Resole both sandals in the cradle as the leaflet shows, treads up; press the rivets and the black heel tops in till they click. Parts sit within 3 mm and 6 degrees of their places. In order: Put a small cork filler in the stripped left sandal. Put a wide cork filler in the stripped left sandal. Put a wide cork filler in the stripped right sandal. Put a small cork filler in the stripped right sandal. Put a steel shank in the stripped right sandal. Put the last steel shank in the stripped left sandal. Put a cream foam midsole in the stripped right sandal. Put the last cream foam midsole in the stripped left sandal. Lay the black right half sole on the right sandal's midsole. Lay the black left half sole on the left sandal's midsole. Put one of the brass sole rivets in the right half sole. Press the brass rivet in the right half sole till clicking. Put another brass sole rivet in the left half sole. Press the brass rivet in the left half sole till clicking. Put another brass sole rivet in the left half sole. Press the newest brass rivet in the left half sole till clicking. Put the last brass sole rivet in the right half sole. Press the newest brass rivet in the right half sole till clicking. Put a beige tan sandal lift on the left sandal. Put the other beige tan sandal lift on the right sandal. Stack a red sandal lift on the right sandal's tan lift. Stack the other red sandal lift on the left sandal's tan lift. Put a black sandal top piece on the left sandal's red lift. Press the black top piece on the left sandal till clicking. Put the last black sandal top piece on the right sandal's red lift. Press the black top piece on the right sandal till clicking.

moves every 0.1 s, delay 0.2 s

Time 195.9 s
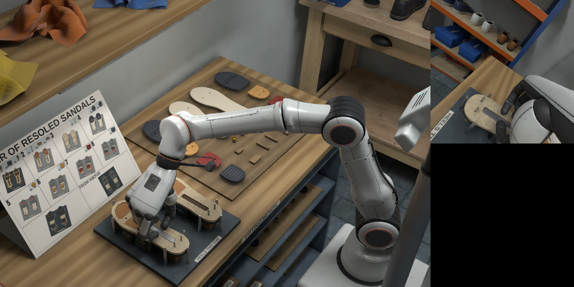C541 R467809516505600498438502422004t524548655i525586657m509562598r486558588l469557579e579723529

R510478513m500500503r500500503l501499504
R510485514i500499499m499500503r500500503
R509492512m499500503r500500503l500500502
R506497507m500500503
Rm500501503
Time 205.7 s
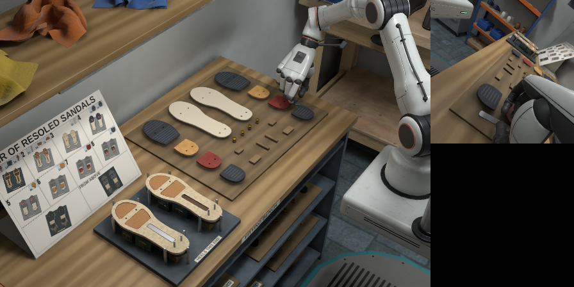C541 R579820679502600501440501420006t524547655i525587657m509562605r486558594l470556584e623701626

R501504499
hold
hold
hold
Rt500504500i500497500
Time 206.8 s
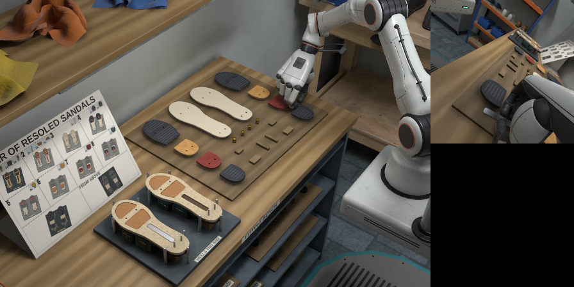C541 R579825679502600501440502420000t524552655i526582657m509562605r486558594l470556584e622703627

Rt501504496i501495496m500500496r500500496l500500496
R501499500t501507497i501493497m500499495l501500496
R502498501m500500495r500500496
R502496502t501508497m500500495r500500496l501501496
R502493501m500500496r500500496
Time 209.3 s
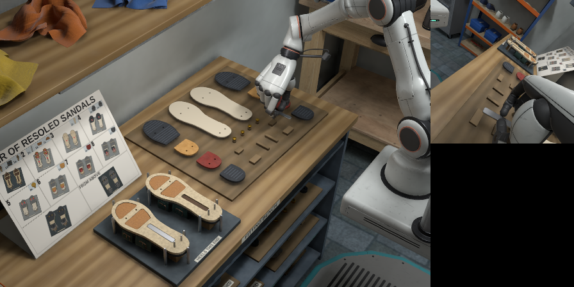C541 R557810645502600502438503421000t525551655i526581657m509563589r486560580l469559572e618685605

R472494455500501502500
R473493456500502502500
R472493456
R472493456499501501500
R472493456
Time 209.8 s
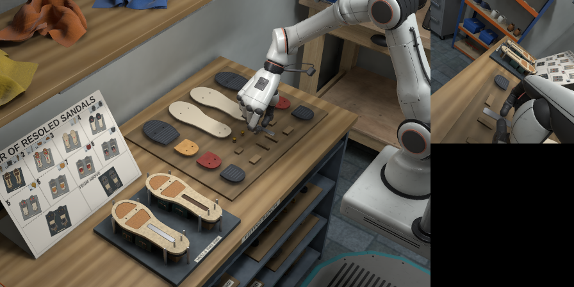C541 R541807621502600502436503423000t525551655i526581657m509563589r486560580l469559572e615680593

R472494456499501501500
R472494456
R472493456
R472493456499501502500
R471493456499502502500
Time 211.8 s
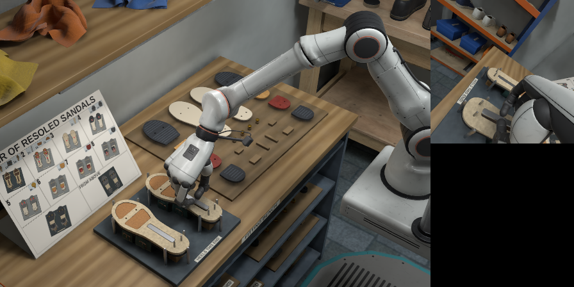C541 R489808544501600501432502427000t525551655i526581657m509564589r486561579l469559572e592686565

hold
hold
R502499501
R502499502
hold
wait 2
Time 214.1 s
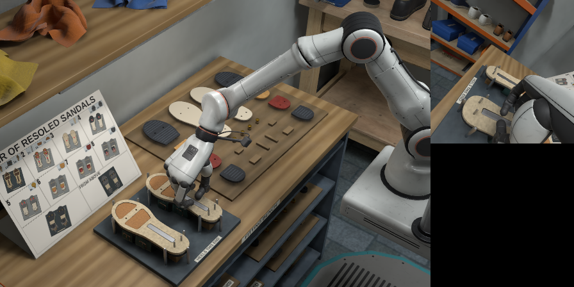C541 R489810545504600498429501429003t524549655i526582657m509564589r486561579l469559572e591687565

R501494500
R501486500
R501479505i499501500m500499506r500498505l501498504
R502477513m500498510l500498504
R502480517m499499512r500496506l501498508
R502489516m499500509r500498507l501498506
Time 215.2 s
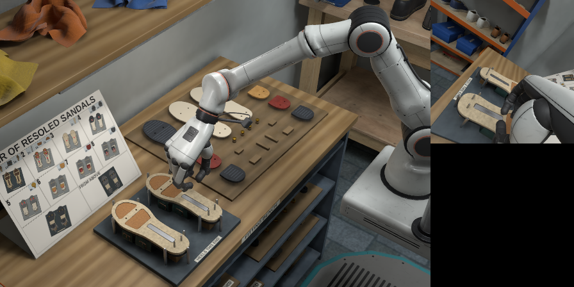C541 R490800552503600498429501429004t524548655i525585657m509561604r486557591l469556582e595684568

B500505500
Rl501500501 B500517500
B500532500
B500544500
B500550500
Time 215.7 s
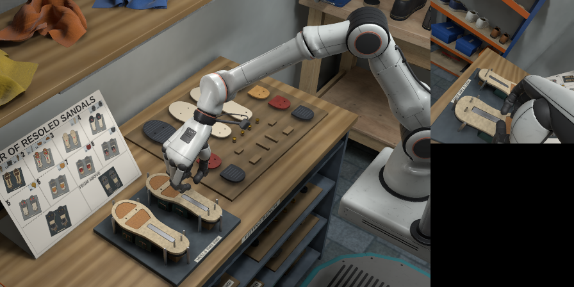C541 R487799549503600498429501429004t524548655i525585657m509561605r486557594l470556585e593684565

B500548499
B500540499
B500526500
hold
hold
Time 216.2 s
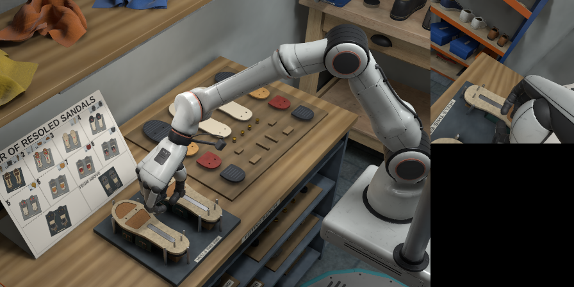C541 R471800529504600499429502429004t524548655i525585657m509561605r486557594l470556585e578684546

hold
hold
hold
hold
hold
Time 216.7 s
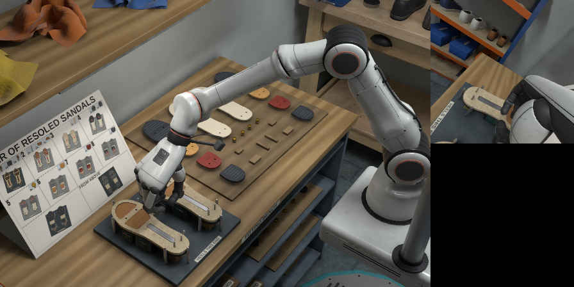C541 R471800529504600498429501429004t524548655i525585657m509561605r486557594l470556585e577684544

hold
Rt500499502i499502503m500500502
Rt500489512i498517515m499502520
Rt499464522i501539522m498517548
Rt498446519i507554515m498559566
Rt498453508i509543504m500575550
Rt498471498i507519499m502566523
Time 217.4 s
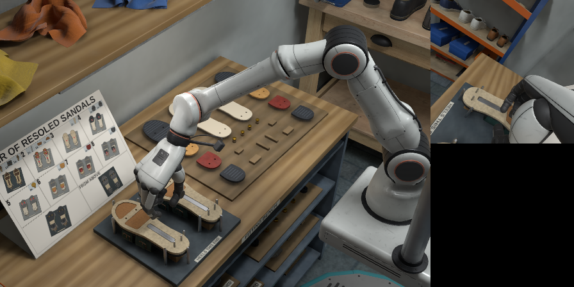C541 R471800528504600498429501429027t524535668i524605673m508563628r486557594l470556585e577684544

Rt499487497i504507498m502537503
hold
hold
R502498501t500501500i500500501m500499500
R503492507t500506501i500491501m500493500
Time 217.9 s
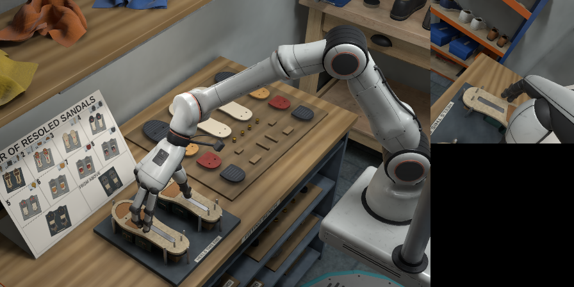C541 R471800528504600498429501429136t521484675i534647677m508648678r486557594l470556585e577684544

R504487516t500511501i500485501m500487500
R507490532t500515501m500488500
R510497547500499500500t500514500i500490499m500488500
R511501555t500513500i500489500m500488500
R511502554501498500500t500513500i500487500m501488500
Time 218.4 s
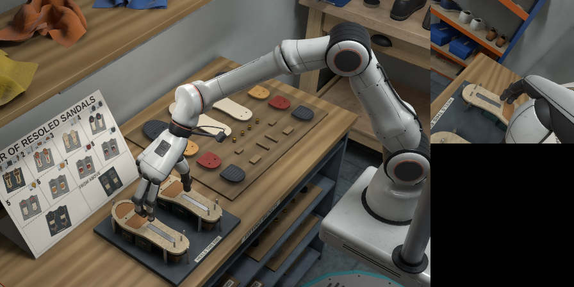C541 R473796536503600499429501429119t522495677i534634678m508637678r486557594l470556585e579683547

R512503555t500513500i500488500m501488500
R512502555t500505500i500495500m500495500
R512502555501499500500t500503500i500496500m500495500
R512503554501498500500m500499500
R512503553t500506500i500496500m500497500r500500498l500500498
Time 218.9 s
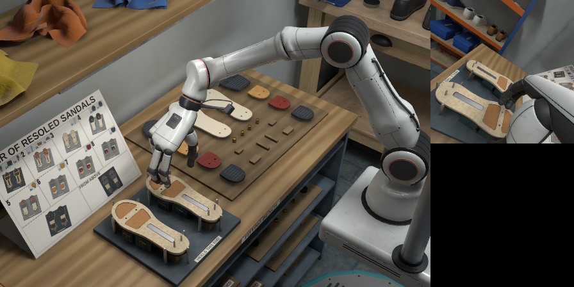C541 R478797566503600499431501428083t522515676i534618678m509620678r486557594l470556585e579685558

R511504554501499499500t500501500i500499500m500499500r499500500l500499500
R511506554501499500500t500506500i500497500m500496500r500500499l500500499
R511508553501499500500t499499500i500501500m500499500r500500501l500500501
R512509553501499500500
R512511553501499500500i500502500
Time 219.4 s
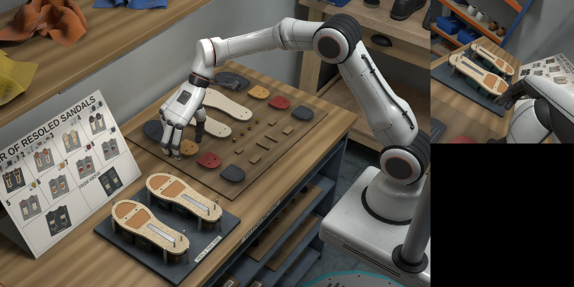C541 R484800595502600499433501426077t522518677i534615678m509617678r486557593l470555584e578691571

R511512552501499500500t500499500
R511512552501498500500
R511512553
R511513551502499500500
R510512547
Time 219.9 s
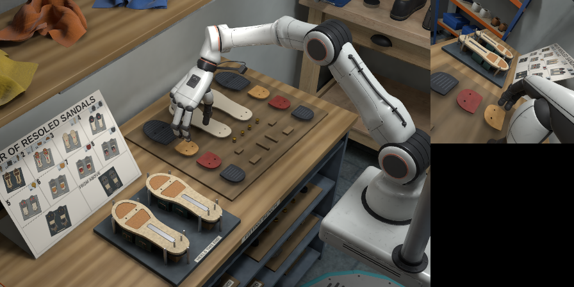C541 R490806625502600500435501424078t521517677i534616678m509616678r486557594l469556585e576704587

R509510540
R506509527501500500500
R503508512
R501504504
hold
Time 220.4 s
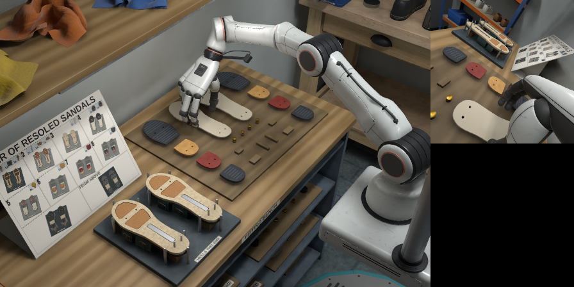C541 R495812648502600500436501423078t521517677i534616678m509616678r486557594l469556585e575722600

hold
hold
hold
hold
hold
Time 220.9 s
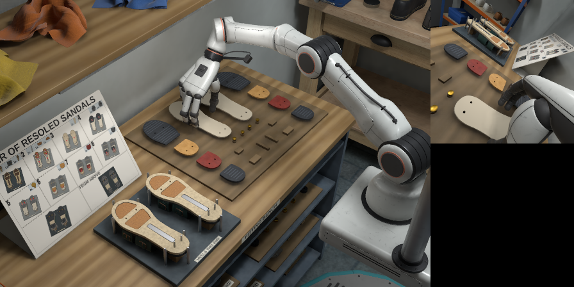C541 R495814649502600501436502423078t521517677i534616678m509616678r486557594l469556585e575724601

R501499498
hold
hold
hold
R500505500
R500512501500500501500
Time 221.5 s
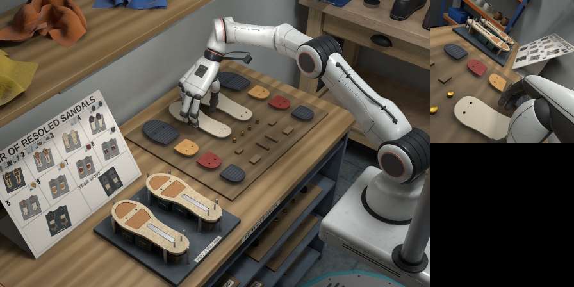C541 R495814649502600501436502423078t521517677i534616678m509616678r486557594l469556585e575723600

R501513500
R501509500
R501504499
hold
hold
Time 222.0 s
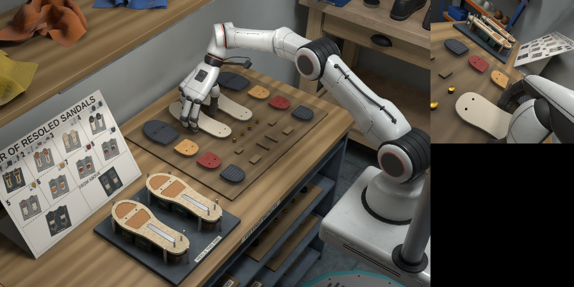C541 R495819649501600501436501423078t521517677i534616678m509616678r486557594l469556585e574726601

hold
Rt500503500i500497500m500497500
Rt500505500i500492500m500492500
Rt500505500i500495500m500490500
Rt500504500i500495500m500495500
Rt500504500i500496500m500496500
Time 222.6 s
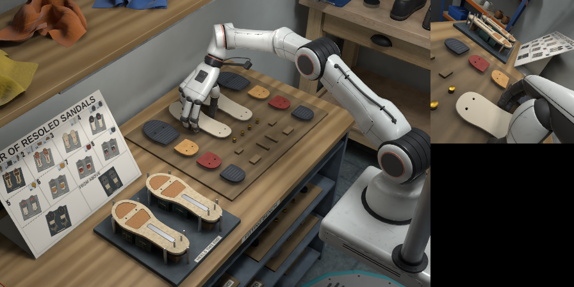C541 R495819649501600501436502423069t521520677i534611678m509611678r486557594l469556585e574725601

Rt500503500i500498500m500499500
Rt500508499i499497500m500496499r500501497l501500497
R501499500t501514498i499495499m500493498r500500496l501501496
R501497500r500500496
R500489498t500515498i500492499m500490498r500500496l501501496
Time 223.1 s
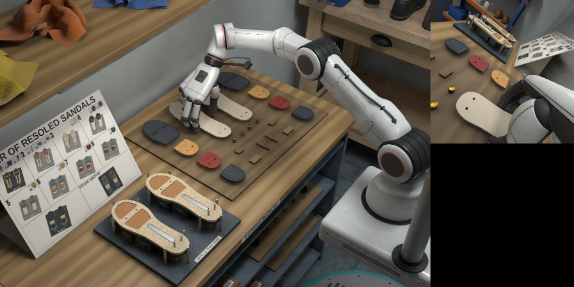C541 R495819649501600501436502423063t521523677i533607678m509608678r486557592l470556583e574725601

R499481493i500493499r500500496
R495479477r500500496l501501497
R491482461r500501496l500501497
R489484452500499499500
R489486451r499501496l500501497
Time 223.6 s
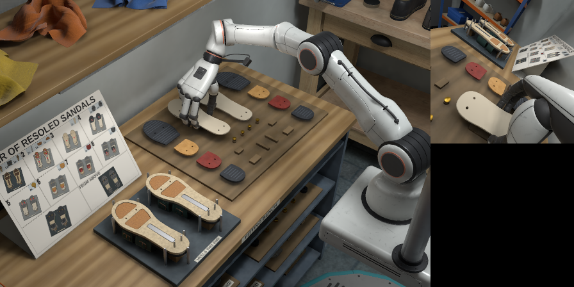C541 R493812643501600501436501423061t522524676i534605678m509607678r486557586l470557578e575719598

R489487449
R489486449r499501497l500501497
R489486450
R489487450r500502498
R489488451499499501500
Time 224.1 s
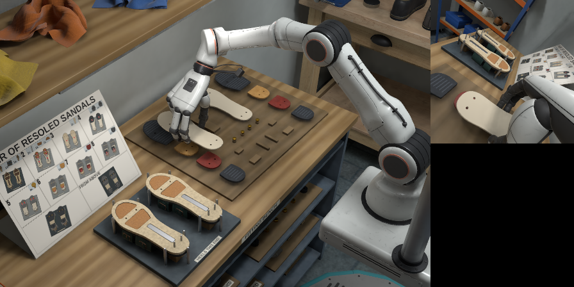C541 R487805615502600502436503423061t521524676i534605678m509607678r486558581l469559573e575702583

R489488451
R489489451r499502499
R489490449
R489493449
R489495449
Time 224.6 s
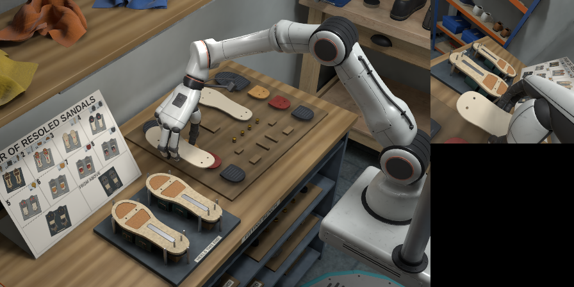C541 R480799588501600502437502422061t521524676i534605678m509607678r486561580l469559573e576692569

R490497450
R490497450499499500500
R490498450
R489498449
R489498450
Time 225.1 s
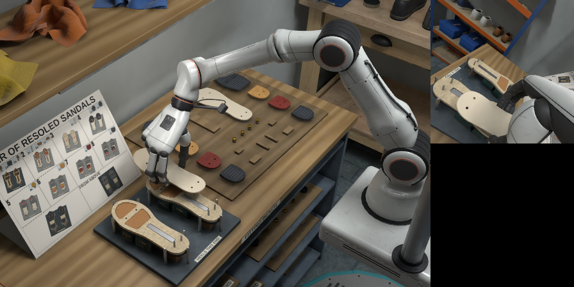C541 R473798560502600502438503422061t521524676i534605678m509607678r485561579l469559573e575688557

R489497450
R490498449
R490498451
R491498456
R492499464
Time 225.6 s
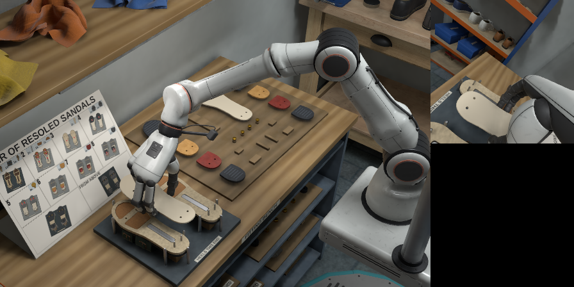C541 R466798532502600502438503422061t521524676i534605678m509607678r485561579l469559573e573687547

R496503477499499501500
R499505489
R500503497
hold
hold
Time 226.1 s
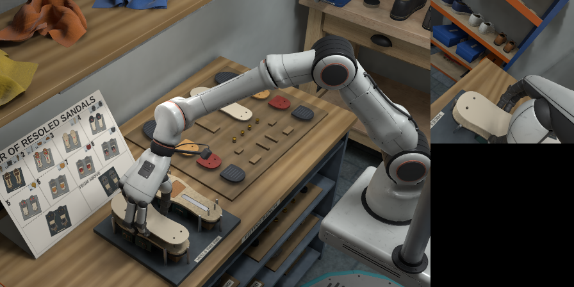C541 R463799518502600501438502421061t521524676i534605678m509607678r485561579l469559573e570689541

hold
R501499500500500501500
hold
R502500500500500501500
R503502500501499502500
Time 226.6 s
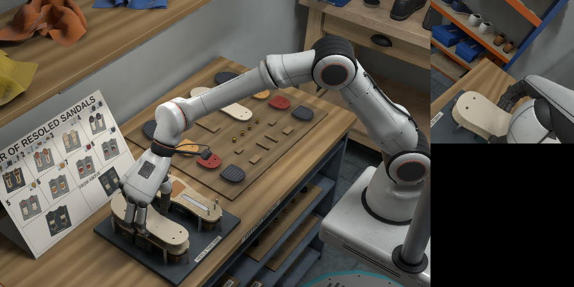C541 R463799518501600501438501421061t521524676i534605678m509607678r485561579l469559573e570689541

R503503500501499503500
hold
R501500500
R501501500
R501502500
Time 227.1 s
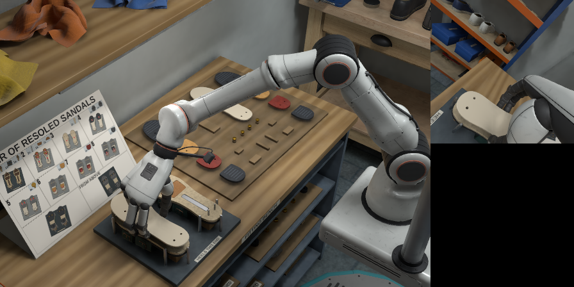C541 R463801518498600502439500421061t521524676i534605678m509607678r485561579l469559573e571688540

R502502500
R502502500
hold
hold
R501498501501500500500
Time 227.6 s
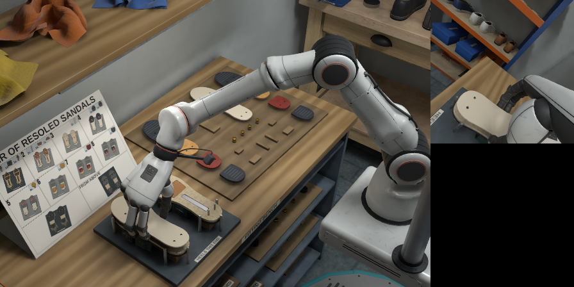C541 R463802518498600502439500421061t521524676i534605678m509607678r485561579l469559573e570689540

hold
hold
R502502500
R502504500501500501500
R502506500
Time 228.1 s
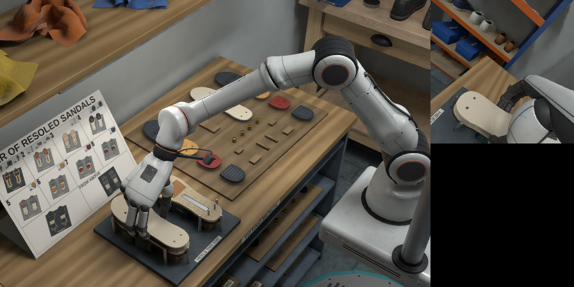C541 R463802518498600503439501421061t521524676i534605678m509607678r485561579l469559573e570689540

R501504499501501502500
R501502500
hold
hold
hold
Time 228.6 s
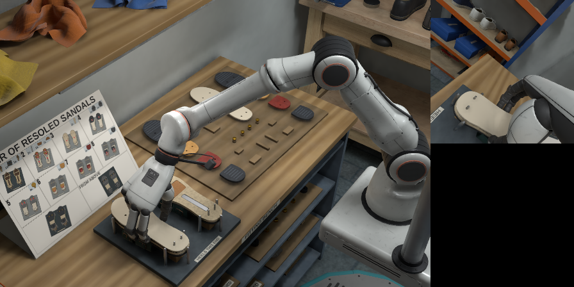C541 R463805518496600504438501421061t521524676i534605678m509607678r485561579l469559573e570689540

hold
hold
R502499501
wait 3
R502500500t501508499i500497500m499495499
R502500501500500499500t501500500i500499500m500499500l500500501
R501500501t500499500i500501500m500501500l500500501
R501500501499500499500t500498500i500502500m500502500l501500500
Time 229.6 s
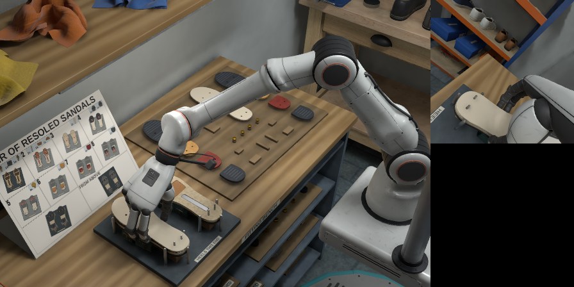C541 R463805518497600504438501421062t521523676i534606678m509608678r485561579l469559573e570688540

R501500500t499498500i500502500m500502500l501500500
R501498500499500500500t500497500i500503500m500503500
R501488500500500501500t500494500i500508500m500507500r501497504l501498503
R503477504502500502500t500496500r500498504l500499505
R508479519m500504500r500497509l501497507
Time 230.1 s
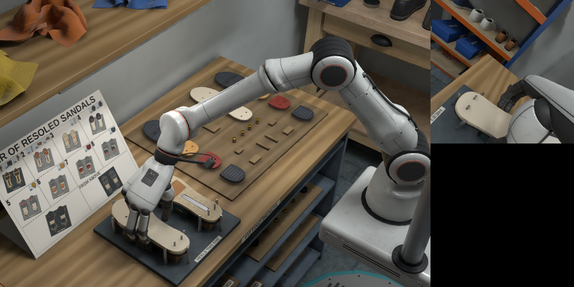C541 R463805518498600503438501421069t521520677i534609678m509611678r485561580l469559573e570689540

R514488537i500502500r500500506l500499505
R517496548499500499500r500499504l501500504
R518498551r500500503l501500502
R519500552r500500503l501500502
R518500551500501499500r500500503l500500502
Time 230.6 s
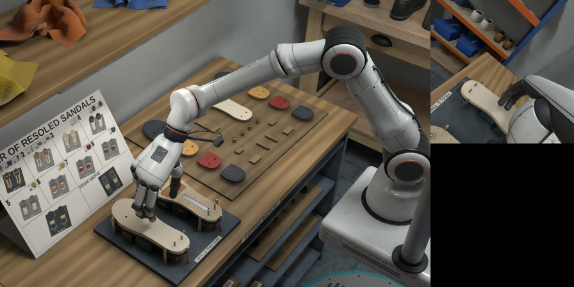C541 R469798535496600504438501421078t521516676i534616678m509617678r486558589l469557581e576684545

R518500551r500500503l500500502
R519500552500500498500l501499501
R519500552r500499502l501499501
R519501552l501499501
R519502552500501499500
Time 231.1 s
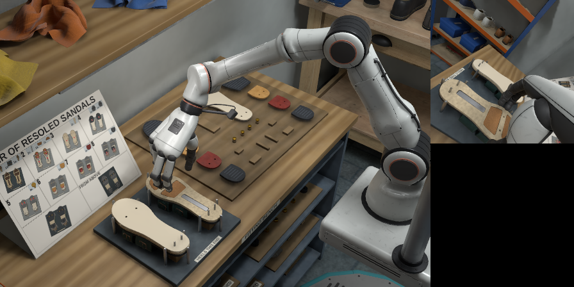C541 R479798563497600503438501422078t521516676i534616678m509617678r486558593l469556584e580684555

R518502553
R518504552
R519505551501500498500
R519506551
R518507551500501499500
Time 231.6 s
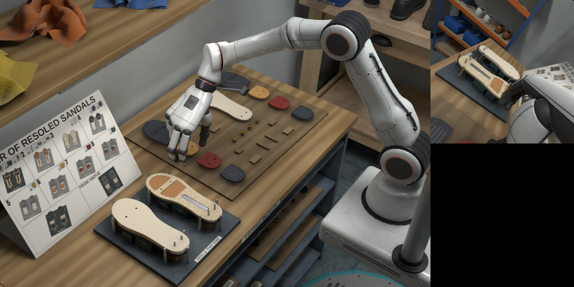C541 R488800591498600503437501422078t521516676i534616678m509617678r486557594l470555585e582686567

R518508550
R518508551
R518507550501500499500
R518507551
R518507550500500499500
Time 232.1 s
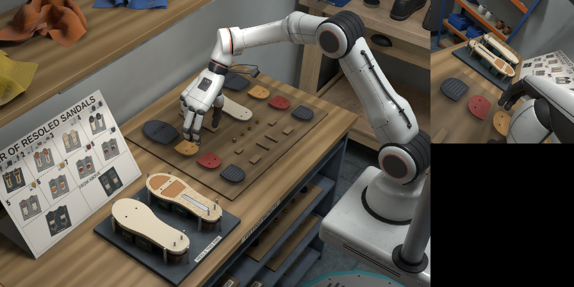C541 R498804619499600502437501422078t521516676i534616678m509617678r486557594l470555585e582694580

R518508550500501499500
R518508549
R518507549
R518507549500500499500
R517507548
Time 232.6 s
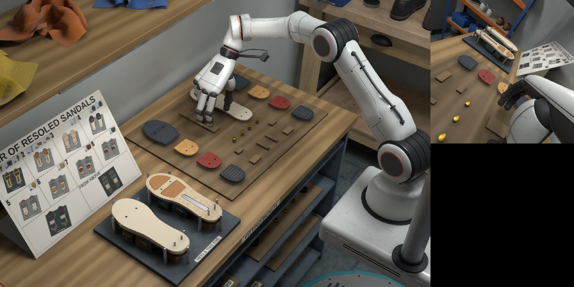C541 R508808647500600501436501423078t521516676i534616678m509617678r486557594l470555585e583707596

R515507544
R513506536
R509507523
R504507511
R501504503
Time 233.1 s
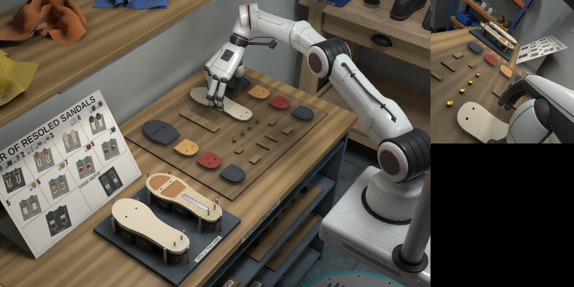C541 R517812670501600500436500423078t521516676i534616678m509617678r486557594l470555585e584731610

R500501500
hold
hold
hold
hold
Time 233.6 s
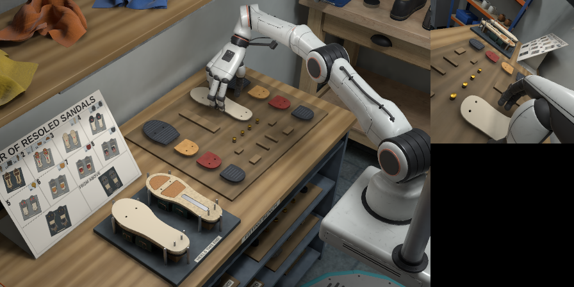C541 R517814672501600501436501423078t521516676i534616678m509617678r486557594l470555585e584736612

R500499498
R499498498
hold
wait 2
R501506499
R501512499
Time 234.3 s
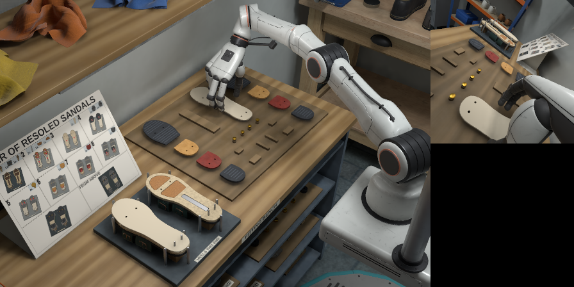C541 R517814672501600501436501423078t521516676i534616678m509617678r486557594l470555585e584736612

R501513499
R501509499
R501504499501501500500
hold
hold
